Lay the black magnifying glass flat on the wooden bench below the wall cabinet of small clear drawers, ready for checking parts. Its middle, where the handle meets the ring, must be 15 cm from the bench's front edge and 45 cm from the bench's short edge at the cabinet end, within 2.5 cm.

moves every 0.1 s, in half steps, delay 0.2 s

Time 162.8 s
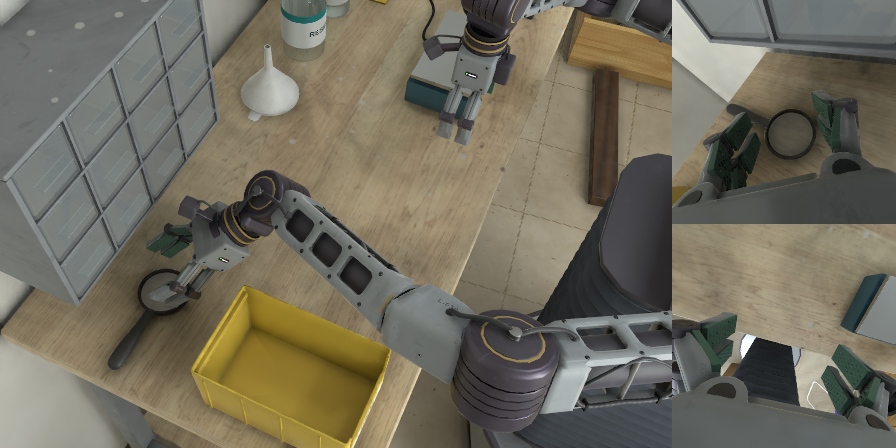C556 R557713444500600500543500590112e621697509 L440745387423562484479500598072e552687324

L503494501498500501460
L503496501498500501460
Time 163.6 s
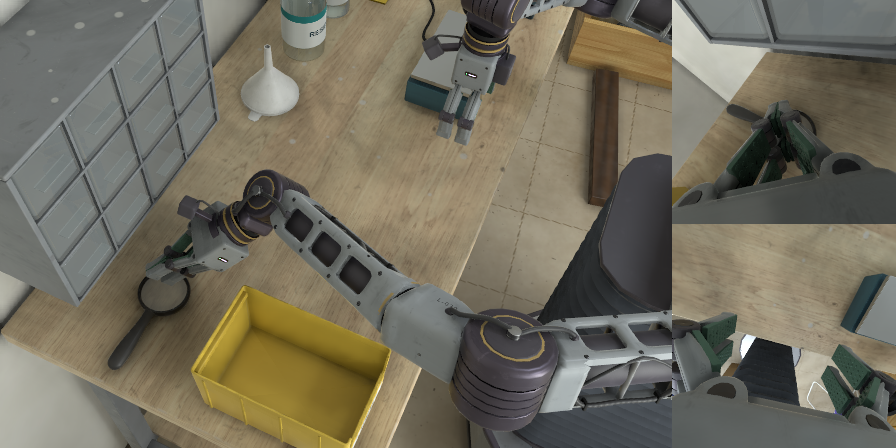C556 R557713444500600500543500590112e621697509 L440745387423562484479500598000e552687324

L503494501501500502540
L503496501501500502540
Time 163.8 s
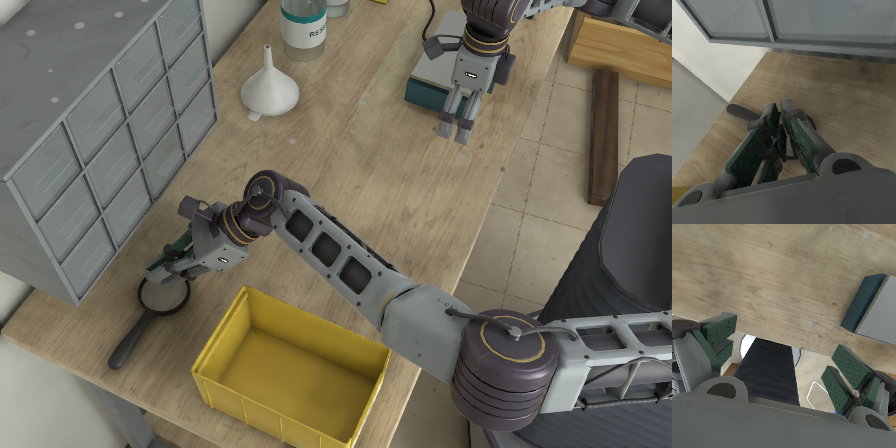C556 R557713444500600500543500590112e621697509 L440745387423562484479500598024e552687324

L504496500500500500540
L504496500500500500537
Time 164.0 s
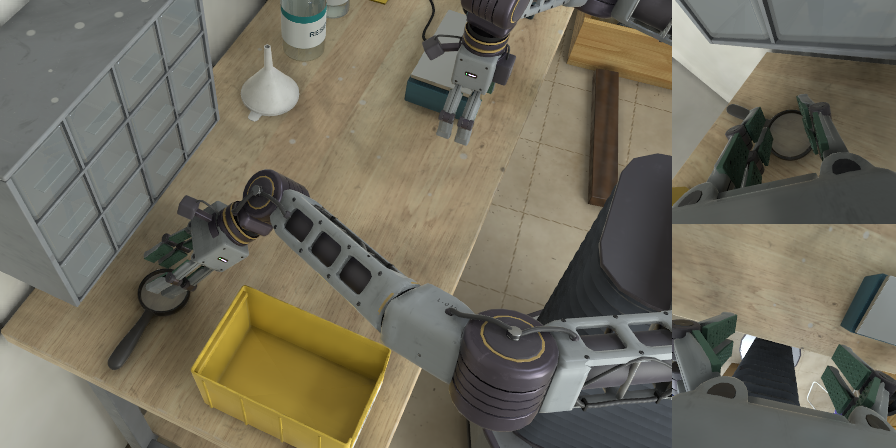C556 R557713444500600500543500590112e621697509 L440745388423562484479500598059e552687324

hold
L503496501
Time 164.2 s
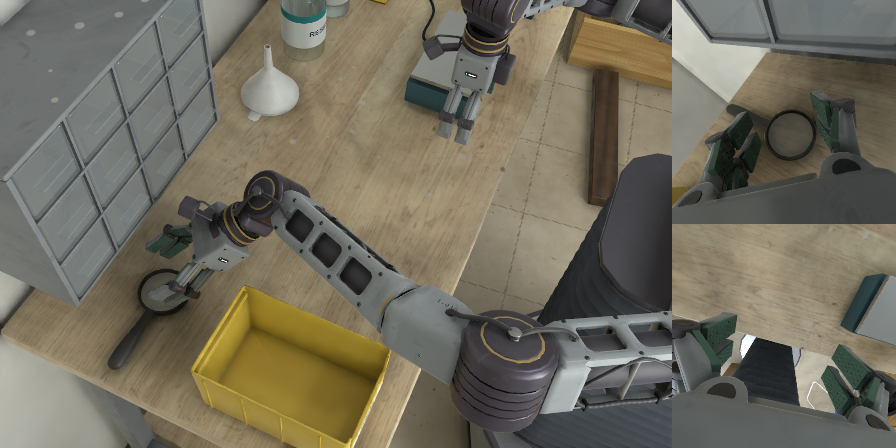C556 R557713444500600500543500590112e621697509 L440745387423562484479500598095e552687324

hold
L500502500
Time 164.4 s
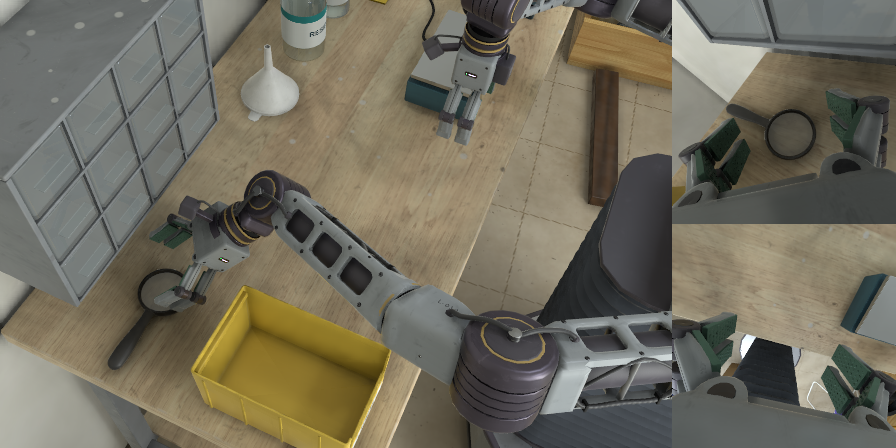C556 R557713444500600500543500590112e621697509 L440745387423562484479500598104e552687324

L495516498498498501500
L489528497
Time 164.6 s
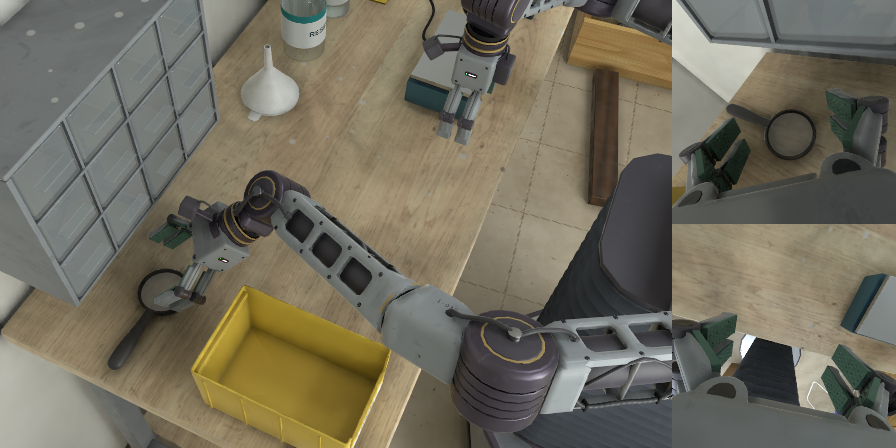C556 R557713444500600500543500590112e621697509 L440745387423562484479500598104e552688324

L487530497e492516529
L489528497
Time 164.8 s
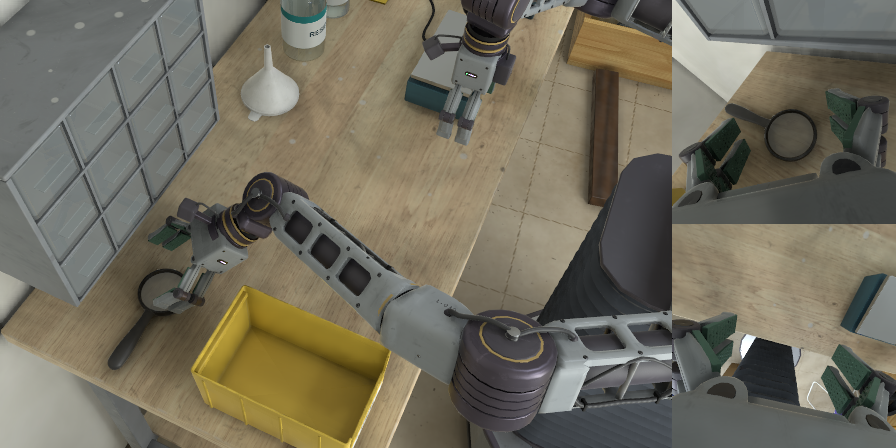C556 R557713444500600500543500590112e621697509 L439747387423561483479500598104e552688325

L492522497
L497514499
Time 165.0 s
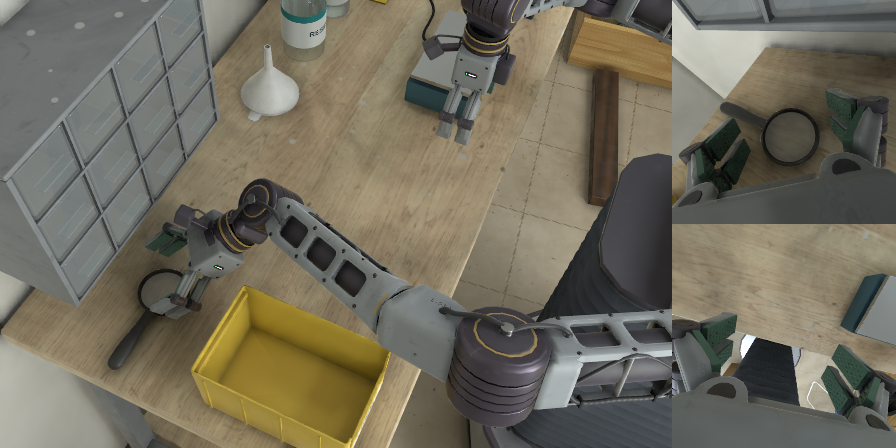C556 R557713444500600500543500590112e621697509 L437752387423561483478500598104e551690328

L500504500
hold
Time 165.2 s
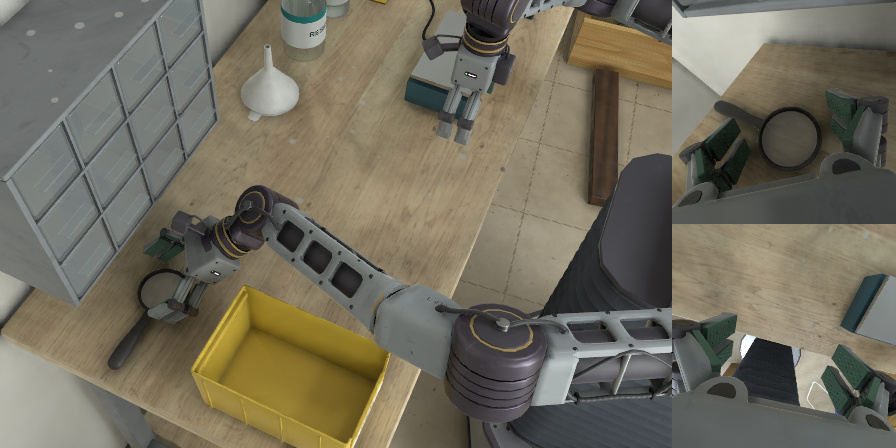C556 R557713444500600500543500590112e621697509 L436754386423561483478500598104e551691328

hold
L504494500500498500460
